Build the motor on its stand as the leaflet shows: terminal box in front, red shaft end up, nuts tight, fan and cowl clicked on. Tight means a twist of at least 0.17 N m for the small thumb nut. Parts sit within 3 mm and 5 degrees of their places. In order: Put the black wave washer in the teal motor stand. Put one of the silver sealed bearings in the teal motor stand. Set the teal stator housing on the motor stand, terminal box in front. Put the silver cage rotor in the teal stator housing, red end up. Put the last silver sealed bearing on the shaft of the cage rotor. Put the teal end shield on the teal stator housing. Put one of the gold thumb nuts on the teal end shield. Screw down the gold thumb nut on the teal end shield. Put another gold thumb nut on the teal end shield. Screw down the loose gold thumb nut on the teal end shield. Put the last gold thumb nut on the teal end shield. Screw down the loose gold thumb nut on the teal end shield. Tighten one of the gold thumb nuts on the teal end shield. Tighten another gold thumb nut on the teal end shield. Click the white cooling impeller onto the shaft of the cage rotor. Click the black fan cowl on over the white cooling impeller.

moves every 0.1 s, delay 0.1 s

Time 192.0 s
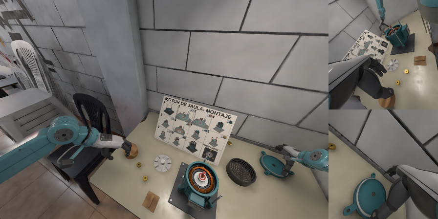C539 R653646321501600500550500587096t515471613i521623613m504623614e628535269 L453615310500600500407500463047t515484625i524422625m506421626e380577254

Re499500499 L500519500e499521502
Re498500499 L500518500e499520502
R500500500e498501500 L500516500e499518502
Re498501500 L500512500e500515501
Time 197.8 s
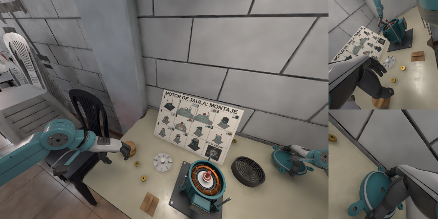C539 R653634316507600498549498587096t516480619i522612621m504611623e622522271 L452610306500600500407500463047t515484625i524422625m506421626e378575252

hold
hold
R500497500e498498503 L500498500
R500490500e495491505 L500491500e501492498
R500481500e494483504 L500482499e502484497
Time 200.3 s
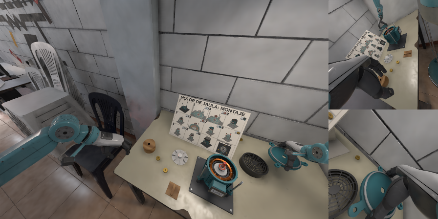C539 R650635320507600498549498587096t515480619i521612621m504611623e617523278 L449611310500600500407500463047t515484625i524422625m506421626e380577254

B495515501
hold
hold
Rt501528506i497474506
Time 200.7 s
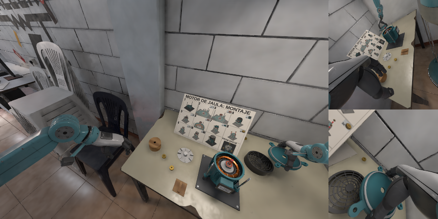C540 R654637319507600498550498587096t515480619i521612621m504611623e618525277 L453613311500600500407500464047t515484625i524422625m506421626e381579255

hold
hold
hold
R500499500
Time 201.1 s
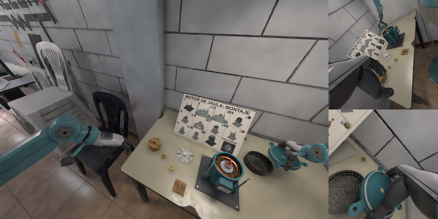C540 R654637319507600498550498587096t516480619i521612621m504611623e618525277 L453613311500600500407500464047t515484625i524422625m506421626e380579255

R496496500500498500500
R491492501500495500500
R484487502500490501500
R477481502500486501500
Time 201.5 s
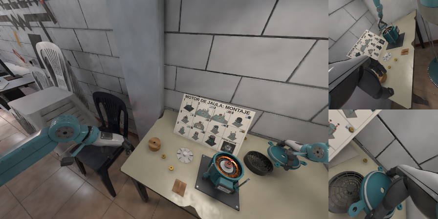C540 R651635319507600498545498589096t516480619i521612621m504611623e618524276 L453613311500600500407500464047t515484625i524422625m506421626e380579255

R472476502500484502500
R469474503499482502500
R467474503499481502500
R467474503500480502500
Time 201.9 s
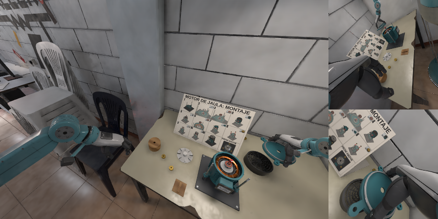C540 R639625321505600499522500598096t516480619i521612621m504611623e619515269 L453613311500600500407500464047t515484625i524422625m506421626e380579255

R466474502500480502500
R466474501500480502500
R466476499500481502500
R465479498500481502500
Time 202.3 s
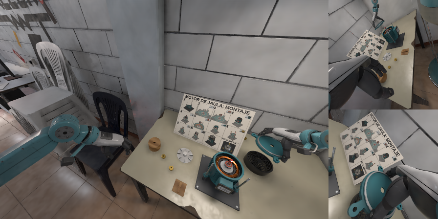C540 R625614321503600500493500600096t516480619i521612621m504611623e623509256 L453613311500600500407500464047t515484625i524422625m506421626e380579255

R465483496499480502500t499527506i498474506
R465486495499480502500e515524474
R466489494500481501500e508516486
R467492493500481500500e506514491
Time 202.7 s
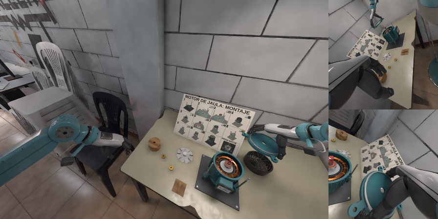C540 R610608319501600500465500594096t516480619i521612621m504611623e631517241 L452613311500600500407500464047t515484625i524422625m506421626e380579255

R468494491500481500500e506514492
R468496488500481501500e504513496
R467497487500480501500e504514498
R466499487500480501500e504514500
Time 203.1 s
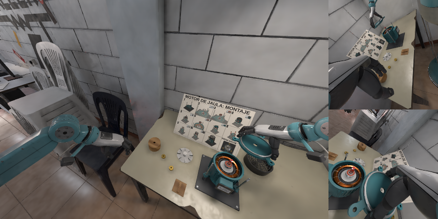C540 R596606315501600501440500580096t516480619i521612621m504611623e633523238 L452613311500600500407500464047t515484625i524422625m506421626e380579255

R467499487500481500500
R467500485499481500500
R467500486499481500500
R469502487500482501500
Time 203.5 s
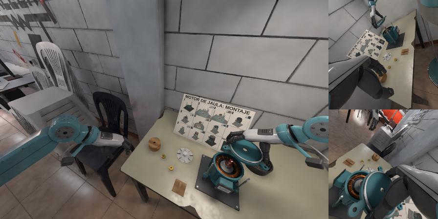C540 R582605309501600500420500560096t516480619i521612621m504611623e635529239 L453613311500600500407500464047t515484625i524422625m506421626e380579255

R478507490500486501500t498527506
R487512494500492500500
R494512497500497500500
R497509499
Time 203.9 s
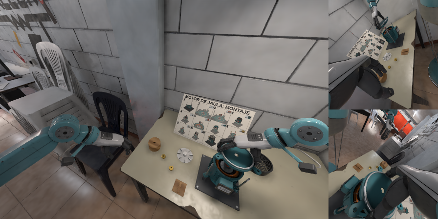C540 R574609306500600501411500545096t515480619i521612621m504611623e636544240 L453613311500600500407500464047t515484625i524422625m506421626e380579255

hold
R500501500
hold
hold
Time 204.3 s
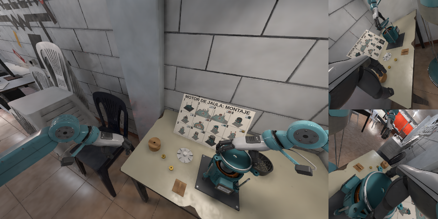C540 R573611305500600501411500545096t515480619i521612621m504611623e636548239 L453613311500600500407500464047t515484625i524422625m506421626e380579255

hold
R498502500501501500500
R497504499502501500500
R497504498502501501500
R498502499502501501500
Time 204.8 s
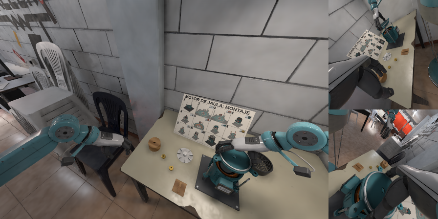C540 R573612305500600502411499546096t515480619i521612621m504611623e636547239 L453613311500600500407500464047t515484625i524422625m506421626e380579255

R498501499
hold
hold
hold
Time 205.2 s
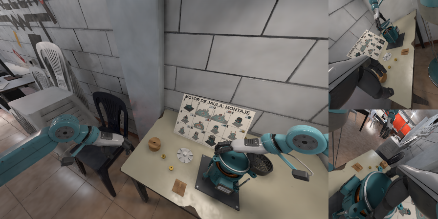C540 R572613305499600504412498547096t515480619i521612621m504611623e636545239 L453613311500600500407500464047t515484625i524422625m506421626e380579255

hold
hold
R500499499
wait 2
Rt500527506i498473506m501488501
hold
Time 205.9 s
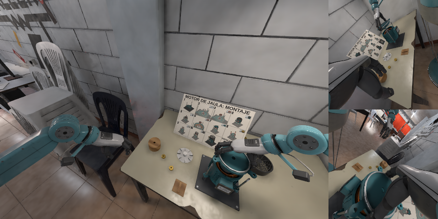C540 R572613305499600504412498547096t515480619i521612621m504611623e636544240 L453613311500600500407500464047t515484625i524422625m506421626e380579255

hold
R499500500
R499501500
R500502500
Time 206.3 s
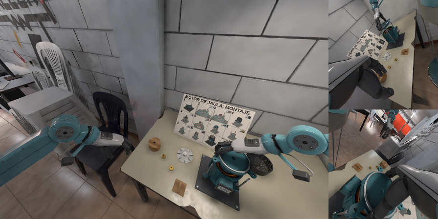C540 R572613305499600504412498547096t515480619i521611621m504611623e636544239 L453613311500600500407500464047t515484625i524422625m506421626e380579255

R500503500
R500505500
R500505500
R500505500
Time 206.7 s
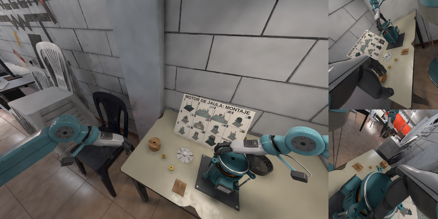C540 R572615305499600504412498547096t515480619i521611621m504611623e636547239 L453613311500600500407500464047t515484625i524422625m506421626e380579255

R500505500
R500505500
R500505500
R500504500
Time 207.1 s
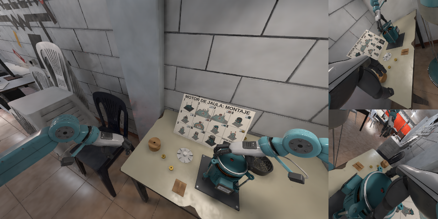C540 R572617305499600504412498547096t515480619i521611621m504611623e636550239 L453613311500600500407500464047t515484625i524422625m506421626e380579255

R499504500e499509499
R499505500e499509499
R500505500e499509498
R500505500
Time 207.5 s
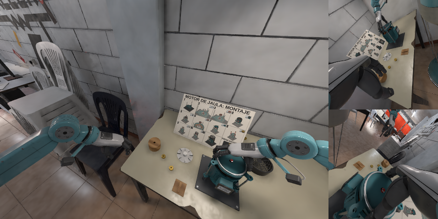C540 R572619304499600503412498547096t515480619i521611621m504611623e635553238 L453613311500600500407500464047t515484625i524422625m506421626e380579255

R500505500
R500505500
R500505500
R500505500
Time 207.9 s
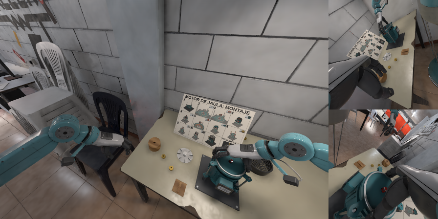C540 R572622305499600504412498547096t515480619i521611621m504611623e635557238 L452613311500600500407500464047t515484625i524422625m506421626e380579255

R500504500
R500504500
R500505500
R500505500
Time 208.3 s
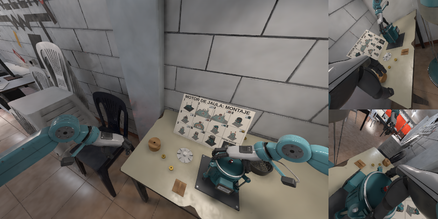C540 R572624305499600503412498547096t515480619i521611621m504611623e635559237 L453613311500600500407500464047t515484625i524422625m506421626e380579255

R500505500
R500504500
R500499500
hold
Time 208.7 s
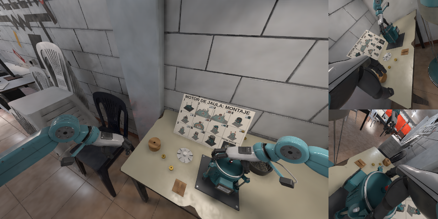C540 R572625305499600504412498547096t515479619i521611621m504611623e634560237 L453613311500600500407500464047t515484625i524422625m506421626e380579255

hold
R500500500
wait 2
Rt501523506i498480505m501492501
Rt499507502i499493502m501497500
R500499500t500499500i500501500m500501500
Rt500498499i500501499m500501499
R500499500t500498498i500501499m500501499
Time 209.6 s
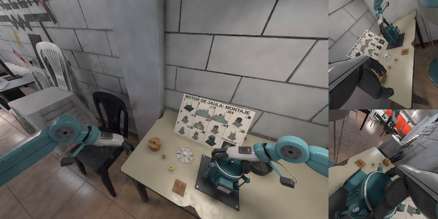C540 R572625305499600503412498547096t516479619i521613620m504612622e634560237 L453613311500600500407500464047t515484625i524422625m506421626e380579255

Rt499498498i500501499m500502498
Rt499496497i500506496m500506496
Rt499491494i500510492m500511492
Rt499494496
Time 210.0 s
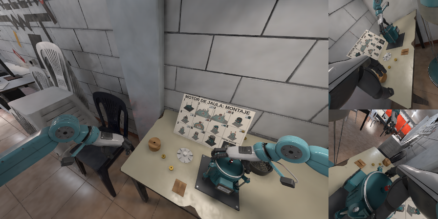C540 R572625305499600504412498547096t515475616i522616619m504615620e634560237 L453613311500600500407500464047t515484625i524422625m506421626e380579255

Rt500496496
Rt500499499
Re499505498
Re496516495
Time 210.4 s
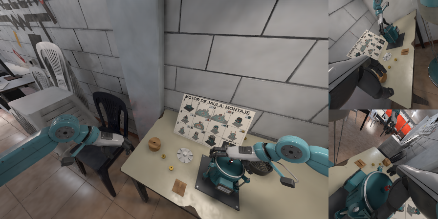C540 R572625305499600504412498547096t515468611i522624612m504624613e634560237 L453613311500600500407500464047t515484625i524422625m506421626e380579255

R500500500e493527490
Re490533488
Re487536489
Re484537490
